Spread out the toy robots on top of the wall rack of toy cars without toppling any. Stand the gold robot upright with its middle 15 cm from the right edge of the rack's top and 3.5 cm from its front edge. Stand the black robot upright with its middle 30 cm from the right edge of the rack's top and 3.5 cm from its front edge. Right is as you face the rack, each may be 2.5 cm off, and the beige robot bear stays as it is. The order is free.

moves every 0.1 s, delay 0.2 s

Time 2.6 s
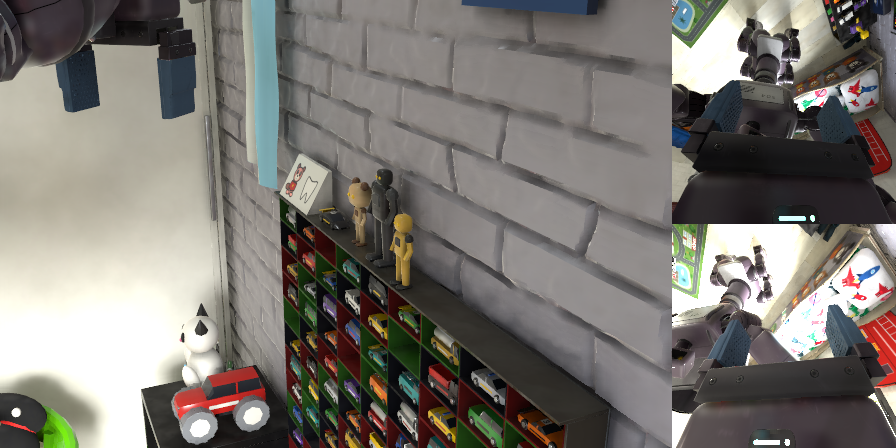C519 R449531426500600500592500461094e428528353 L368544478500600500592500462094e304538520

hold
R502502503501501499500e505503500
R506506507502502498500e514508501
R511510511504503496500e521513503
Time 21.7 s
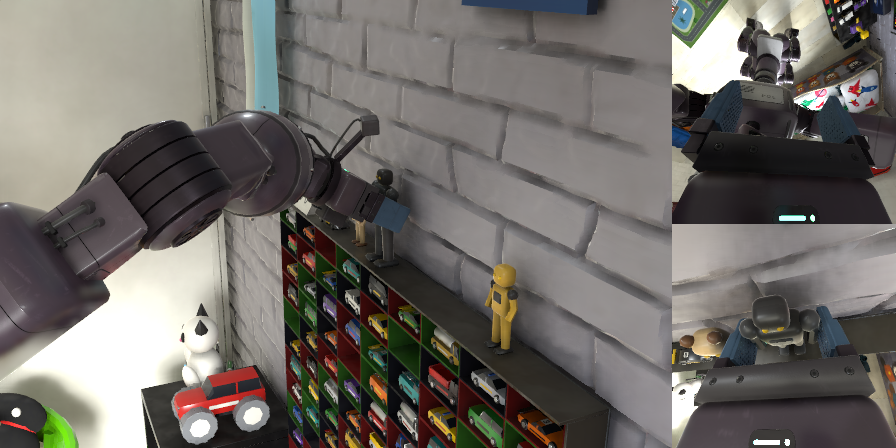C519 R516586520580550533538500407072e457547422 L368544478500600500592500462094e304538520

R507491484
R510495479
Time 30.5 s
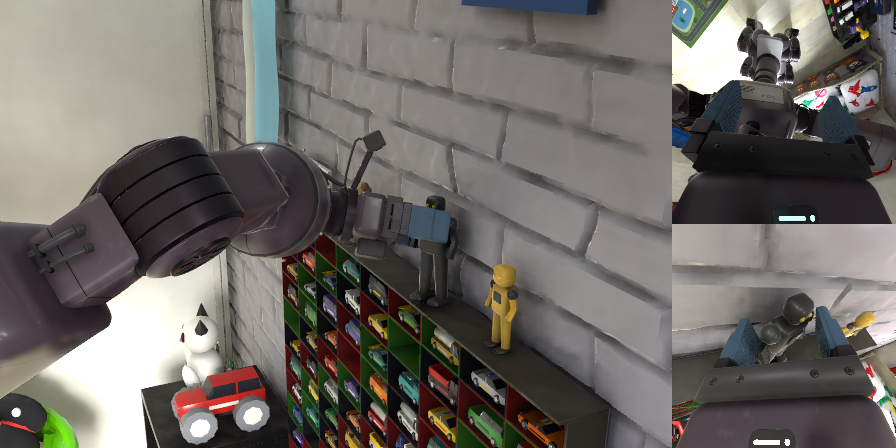C519 R530582486598520501510456411068e461548406 L368544478500600500592500462094e304538520

hold
hold
hold
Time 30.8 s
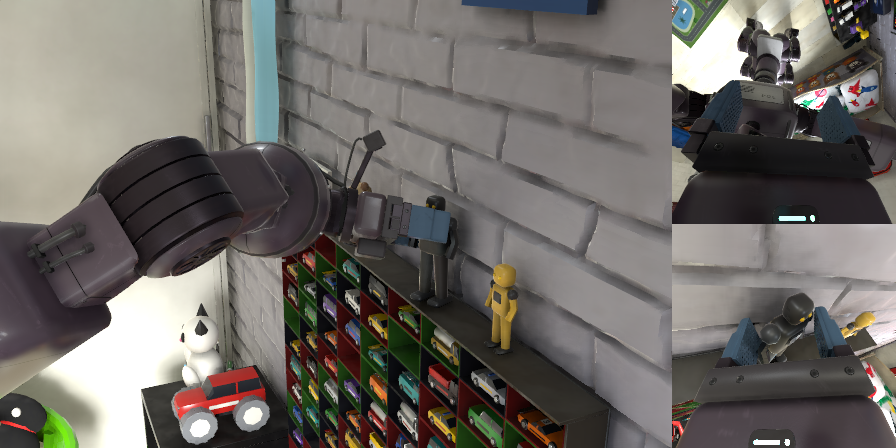C519 R530582486598520501510456411068e461548406 L368544478500600500592500462094e304538520

hold
hold
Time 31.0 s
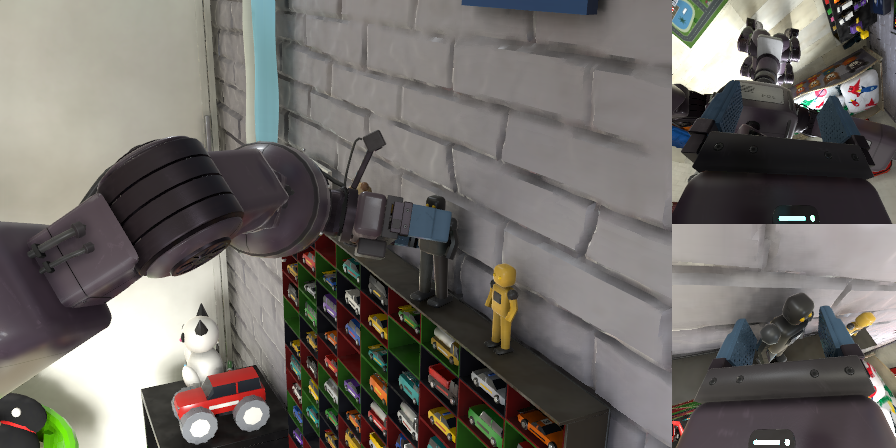C519 R530582486598520501510456411079e461548406 L368544478500600500592500462094e304538520

R496499500
R491498500
R485496500
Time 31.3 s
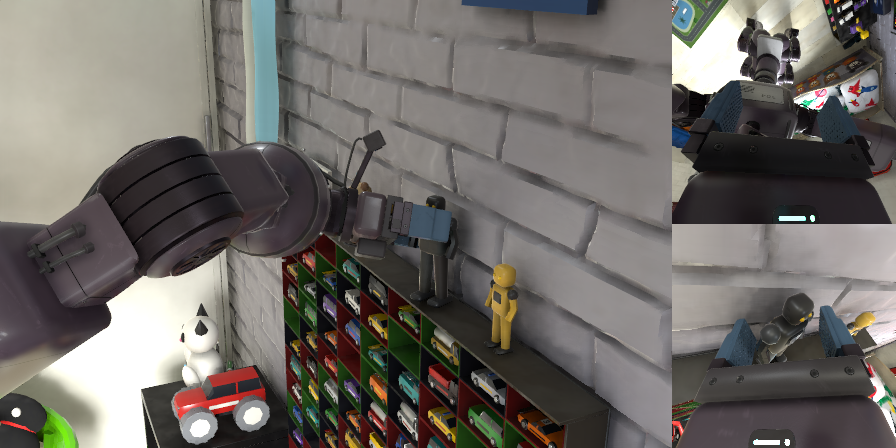C519 R529582486598520501510456411079e461548406 L368544478500600500592500462094e304538520

R480496499
R475495499
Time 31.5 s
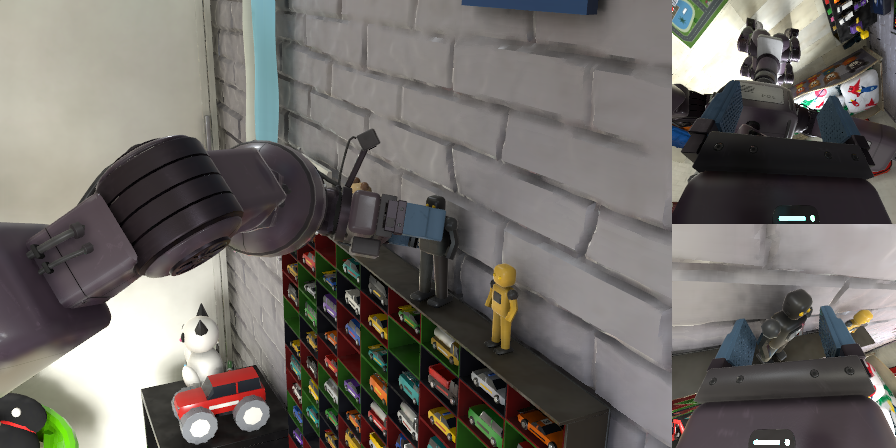C519 R527582486598520501510456411079e461547405 L368544478500600500592500462094e304538520

R472495500
R469494500
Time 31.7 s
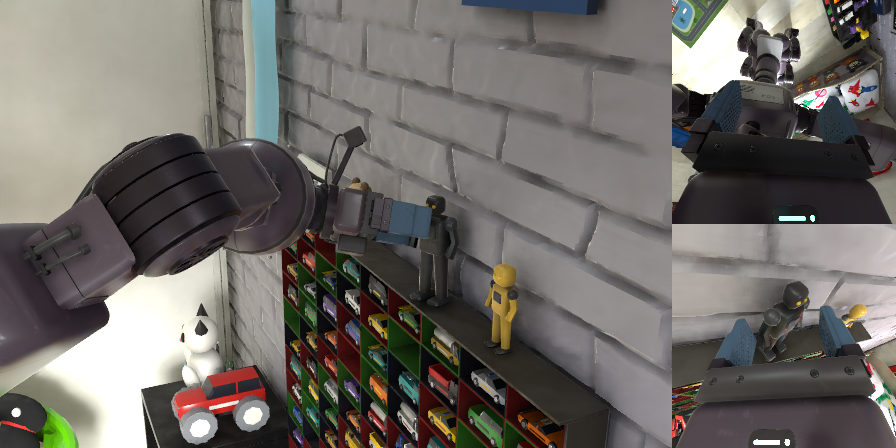C519 R522581486598520501510456411079e461547404 L368544478500600500592500462094e304538520

R468493500
R468493500
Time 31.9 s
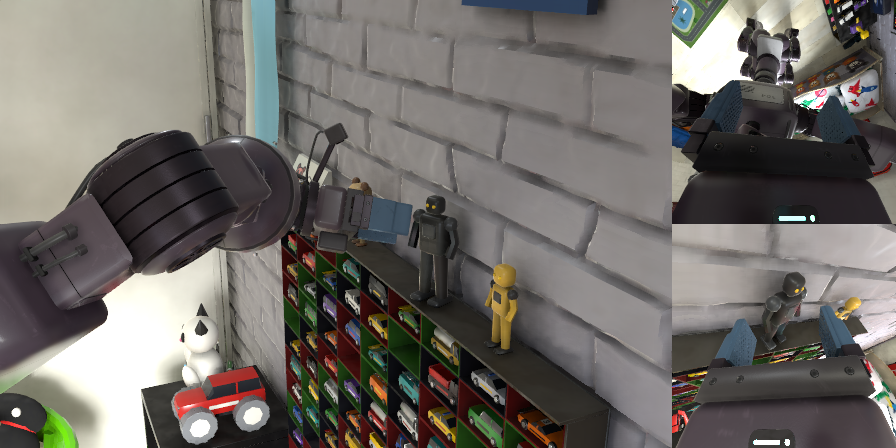C519 R514579486598520501510456411079e460545402 L368544478500600500592500462094e304538520

R469494501
R473495501
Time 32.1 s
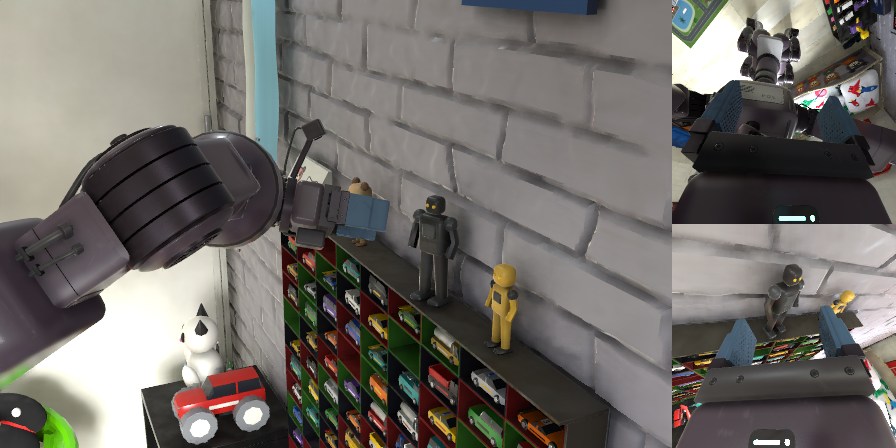C519 R507578486598520501510456411079e460544402 L368544478500600500592500462094e304538520

R477496500
R483497499
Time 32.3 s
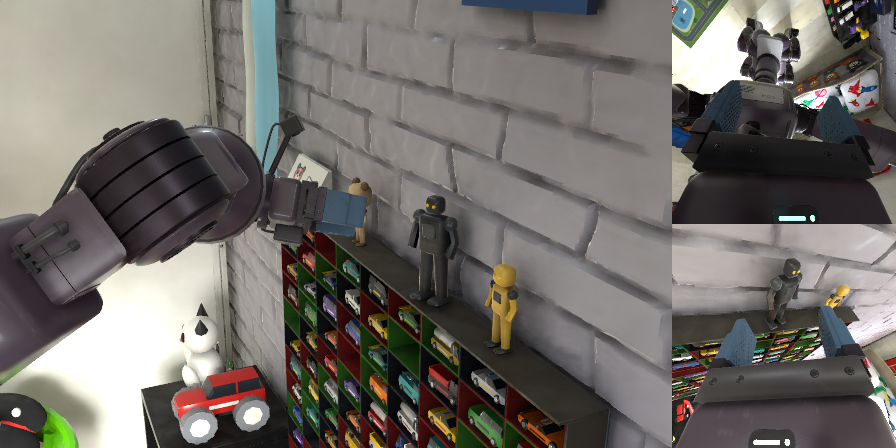C519 R502577486598520501510456411079e459543402 L368544478500600500592500462094e304538520

R488498499
R494498500
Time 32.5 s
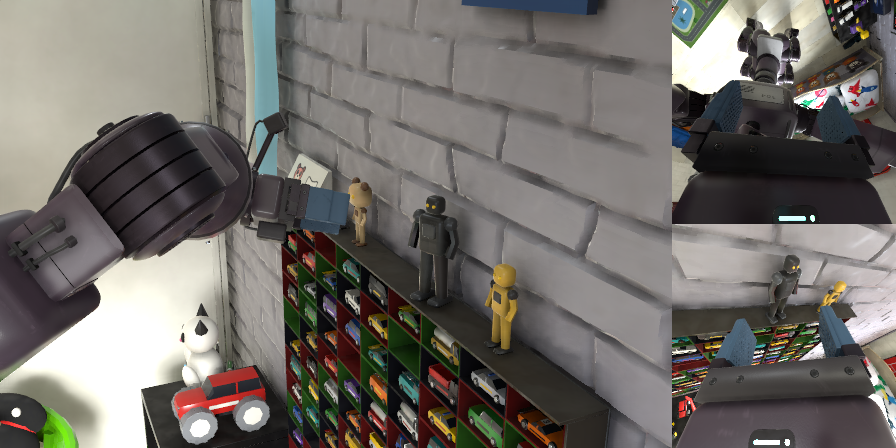C519 R497576486598520501510456411079e458542402 L368544478500600500592500462094e304538520

R498499501
hold
